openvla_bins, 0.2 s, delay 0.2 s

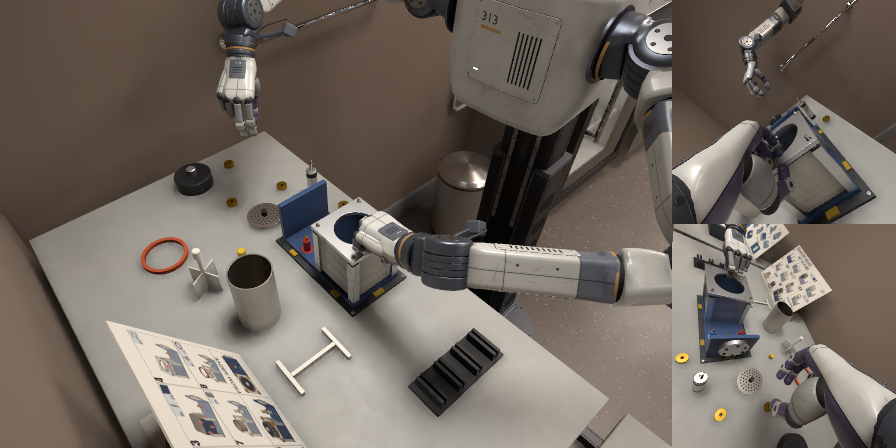R -182 -216 1035, 4 70 71, -10 71 -69, 28, tips 15 25 124, 23 69 125, 6 68 125, -10 41 66, -21 39 59. L 68 46 890, -23 42 88, 56 79 -23, 1, tips 18 -36 102, 17 -62 111, 6 -43 63, -9 -41 57, -20 -38 54. Base. Camera 1678, -3 -70 -71

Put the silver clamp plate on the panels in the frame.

128 128 128 128 128 128 76 128 128 128 128 128 128 128 128 128 128 128 128 128 128 128 129 129 129 128 128 128 0 128 128 128 128 128 128 128 128 128 128 128 128 128 128 128 128 128 128
